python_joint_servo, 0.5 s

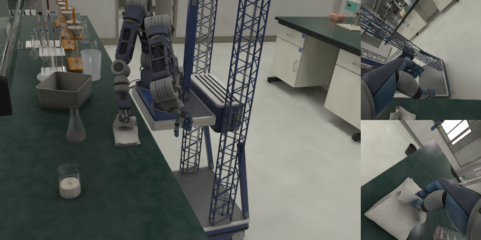R joints -50 26 4 119 84 17 -110, 440 299 924, 0 1 -100, 9 100 1, 4, tips 14 29 105, 18 45 106, 7 46 105, -10 39 103. L joints 55 35 -22 87 -12 87 140, 289 581 1003, 0 0 -100, 85 53 0, 50, tips 13 -8 104, 18 -70 106, 3 -71 105, -11 -71 102. Torso joints 505. Camera 726 1671 1641, -32 -83 -45, -94 33 7
right.servo_j([-0.871, 0.455, 0.075, 2.077, 1.462, 0.291, -1.919])
right.gripper.move(0.004)
right.move_thumb(0.014, 0.029, 0.105)
right.move_index(0.018, 0.045, 0.106)
right.move_middle(0.007, 0.046, 0.105)
right.move_ring(-0.010, 0.039, 0.103)
left.servo_j([0.959, 0.613, -0.376, 1.526, -0.218, 1.518, 2.441])
left.gripper.move(0.050)
left.move_thumb(0.013, -0.008, 0.104)
left.move_index(0.018, -0.070, 0.106)
left.move_middle(0.003, -0.071, 0.105)
left.move_ring(-0.011, -0.071, 0.102)
torso.move(0.505)

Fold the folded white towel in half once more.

right.servo_j([-0.885, 0.600, 0.124, 1.957, 1.547, 0.222, -1.977])
right.gripper.move(0.000)
right.move_thumb(0.020, 0.073, 0.077)
right.move_index(0.015, 0.017, 0.091)
right.move_middle(0.004, 0.033, 0.098)
right.move_ring(-0.010, 0.038, 0.102)
left.servo_j([0.960, 0.613, -0.376, 1.526, -0.218, 1.519, 2.440])
left.move_index(0.018, -0.070, 0.105)
